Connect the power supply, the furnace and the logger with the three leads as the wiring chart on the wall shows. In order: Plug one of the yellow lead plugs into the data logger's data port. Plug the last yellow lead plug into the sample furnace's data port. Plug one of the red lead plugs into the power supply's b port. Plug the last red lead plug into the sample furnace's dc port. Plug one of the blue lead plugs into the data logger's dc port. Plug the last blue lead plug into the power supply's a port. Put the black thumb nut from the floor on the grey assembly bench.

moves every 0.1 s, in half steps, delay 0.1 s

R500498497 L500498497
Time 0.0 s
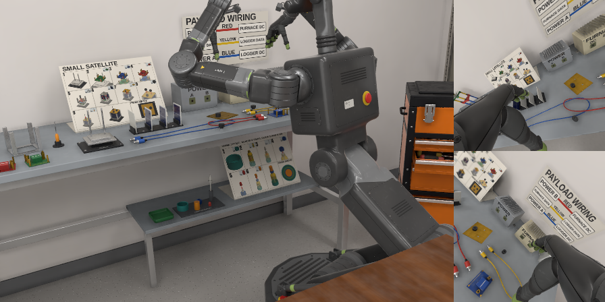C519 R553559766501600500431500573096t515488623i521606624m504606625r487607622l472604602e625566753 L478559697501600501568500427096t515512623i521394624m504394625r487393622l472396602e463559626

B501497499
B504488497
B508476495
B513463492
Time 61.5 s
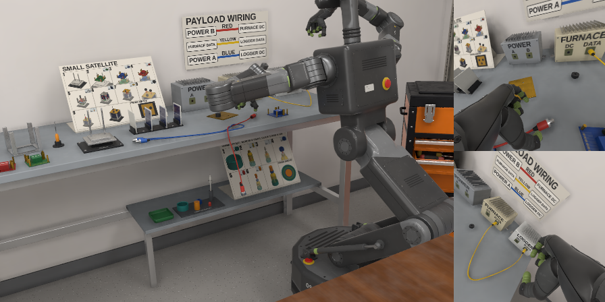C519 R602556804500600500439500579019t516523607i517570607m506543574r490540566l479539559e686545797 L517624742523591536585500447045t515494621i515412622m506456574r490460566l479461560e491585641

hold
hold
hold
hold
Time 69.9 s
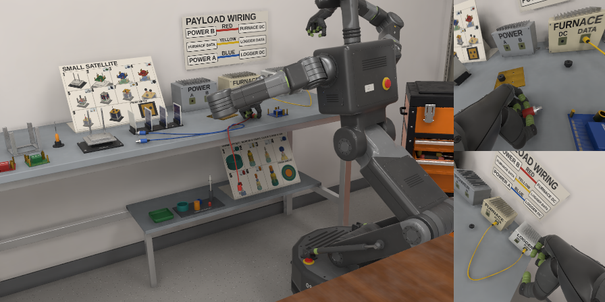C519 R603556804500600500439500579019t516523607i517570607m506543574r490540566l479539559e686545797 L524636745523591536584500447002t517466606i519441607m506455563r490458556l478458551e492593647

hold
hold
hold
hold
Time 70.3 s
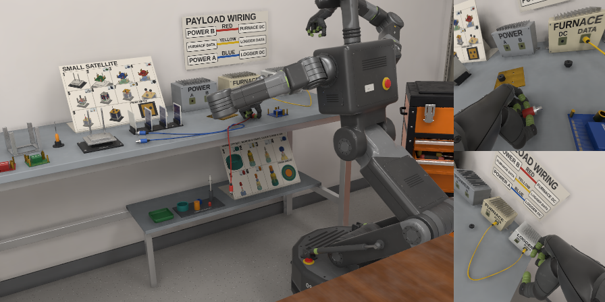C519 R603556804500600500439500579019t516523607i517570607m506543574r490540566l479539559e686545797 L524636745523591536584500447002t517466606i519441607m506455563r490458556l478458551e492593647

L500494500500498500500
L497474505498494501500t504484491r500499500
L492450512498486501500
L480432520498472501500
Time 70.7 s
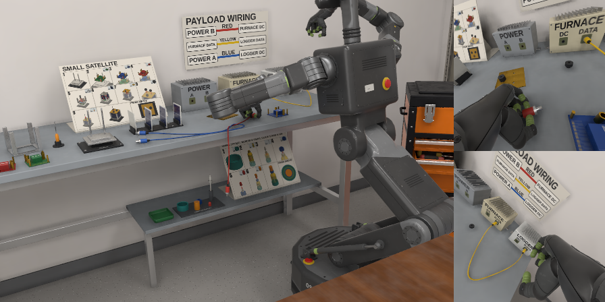C519 R602556804500600500439500579019t516523607i517570607m506543574r490540566l479539559e686545797 L523635745522591536585500448002t517466606i519441607m506455563r490457556l478458551e492593648

L470428523497460500500
L460432526496452501500
L452440530496450501500e498480581
L442458536496448501500e502482577
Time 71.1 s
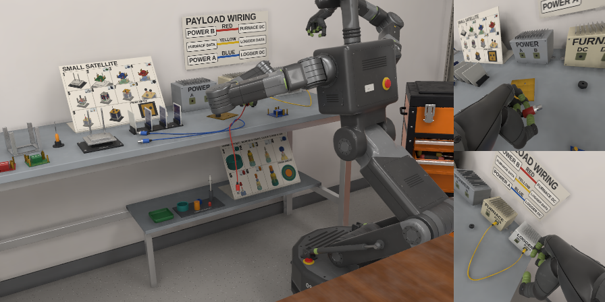C519 R602556804500600500439500579019t516523607i517570607m506543574r490540566l479539559e686545797 L517622750513592538595499470002t519466605i519441607m506455563r490457556l478458551e490591660

L431476543496448498500e507488570
L427490546496448498500e511494569
L422498548496448498500e513494568
L425506548496450501500e514482566
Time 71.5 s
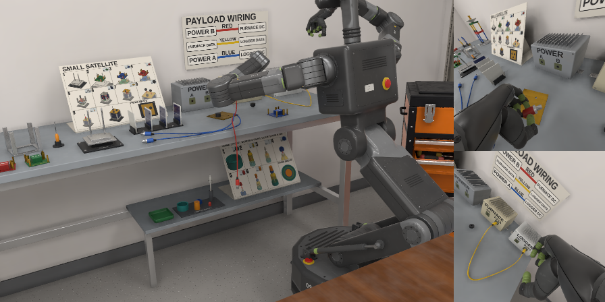C519 R603556804500600500439500579019t516523607i517570607m506543574r490540566l479539559e686545797 L504616758500593538600498505002t519466605i519441607m506455563r490457556l478458551e492588674

L426512549497450500500e519480568
L431518551497450500500e525488573
L439526552497452500500e532500578
L452528551497462500500
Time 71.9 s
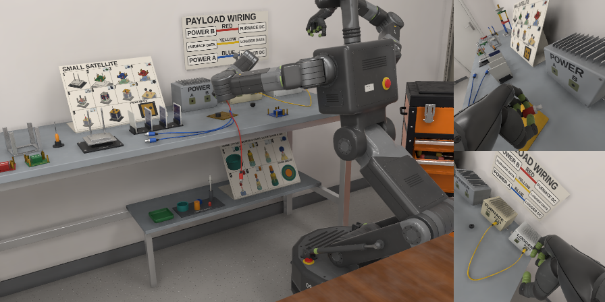C519 R603556804500600500439500579019t516523607i517570607m506543574r490540566l479539559e686545797 L488619768489594533592497539002t519466605i519441607m506455563r490457556l478458551e495585688

L465524548500474500500
L476520539500486500500
L482516528
L490508516
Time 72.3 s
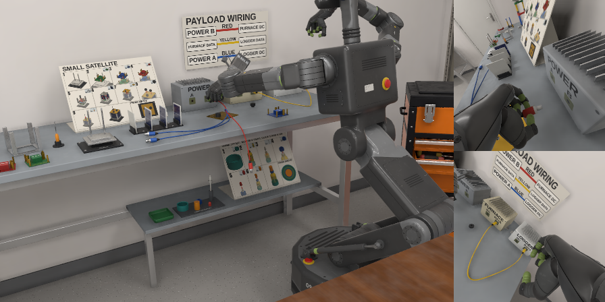C519 R603556804500600500439500579019t516523607i517570607m506543574r490540566l479539559e686545797 L480624778484594529582497557002t519466605i519441607m506455563r490457556l478458551e502586701

hold
L500498500
Lt502485492i503517490
hold
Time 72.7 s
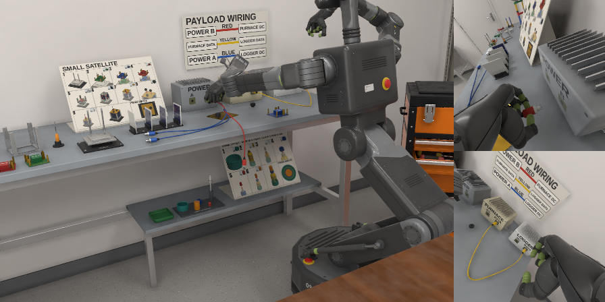C519 R603556804500600500439500579019t516523607i517570607m506543574r490540566l479539559e686545797 L479625780483594529582497557002t519465605i519441607m506455563r490457556l478458551e503586703

hold
hold
hold
hold
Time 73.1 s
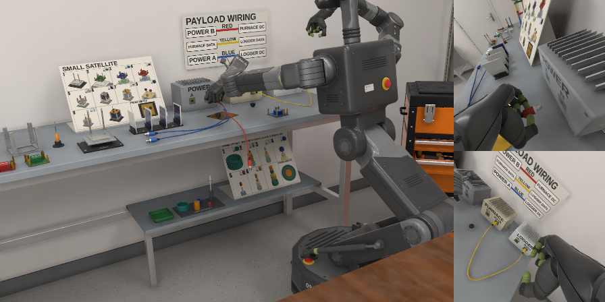C519 R603556804500600500439500579019t516523607i517570607m506543574r490540566l479539559e686545797 L479626780483594529582497557002t519466605i518441607m506455563r490457556l478458551e503586703

hold
hold
hold
hold
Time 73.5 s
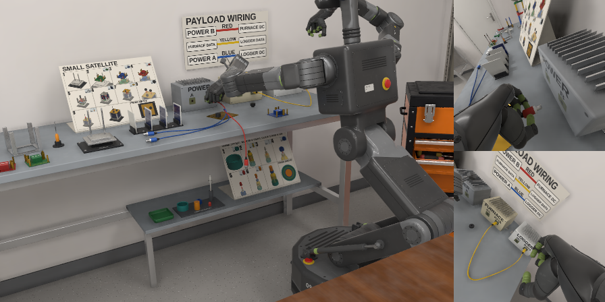C519 R603556804500600500439500579019t516523607i517570607m506543574r490540566l479539559e686545797 L479626780483594529582497557002t519466605i518441607m506455563r490457556l478458551e503586703

hold
hold
hold
hold
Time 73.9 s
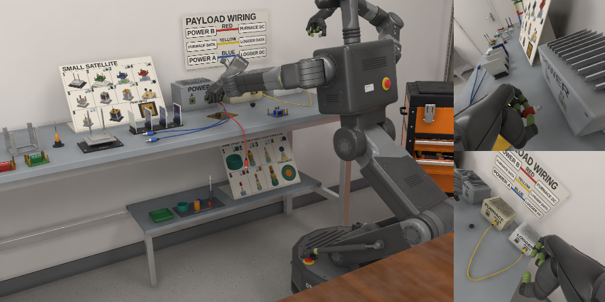C519 R603556804500600500439500579019t516523607i517570607m506543574r490540566l479539559e686545797 L479626780483594529582497557002t519466605i518441607m506455563r490457556l478458551e503586703

hold
hold
hold
hold
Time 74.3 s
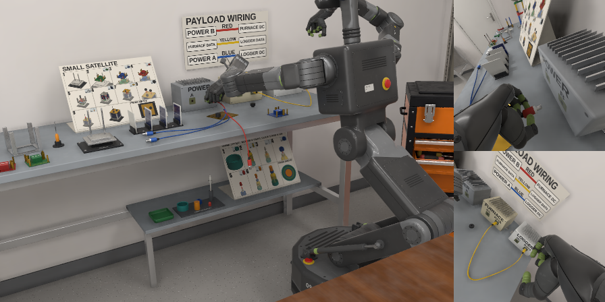C519 R603556804500600500439500579019t516523607i517570607m506543574r490540566l479539559e686545797 L479626780483594529582497557002t519466605i518441607m506455563r490457556l478458551e503586703

Lt501485492
hold
hold
hold
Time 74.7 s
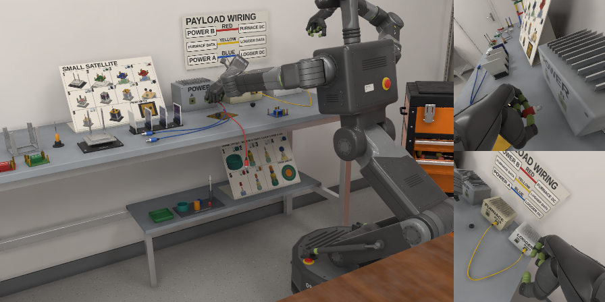C519 R603556804500600500439500579019t516523607i517570607m506543574r490540566l479539559e686545797 L479626780483594529582497557002t518466605i518441607m506455563r490457556l478458551e503586703

hold
hold
hold
hold
